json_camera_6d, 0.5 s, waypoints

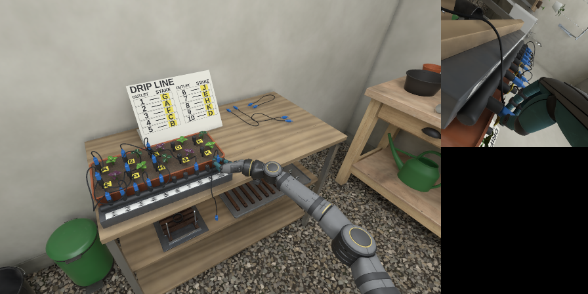R -9 50 913, -54 -41 74, -84 24 -48, 7, tips 15 28 105, 19 47 105, 3 48 105. Base. Camera 1544, 0 -78 -63
{"arm": {"position": [-0.009, 0.050, 0.913], "rotation": [-0.023, 0.882, 0.470, -0.842, 0.236, -0.485], "gripper": 0.007, "thumb": [0.015, 0.028, 0.105], "index": [0.019, 0.047, 0.105], "middle": [0.003, 0.048, 0.105]}, "base": [0.000, 0.000, 0.000]}

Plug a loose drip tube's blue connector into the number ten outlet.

{"arm": {"position": [-0.009, 0.050, 0.912], "rotation": [-0.027, 0.882, 0.471, -0.841, 0.234, -0.487], "gripper": 0.009, "thumb": [0.015, 0.026, 0.105], "index": [0.019, 0.049, 0.105], "middle": [0.003, 0.050, 0.106]}, "base": [0.000, 0.000, 0.000]}
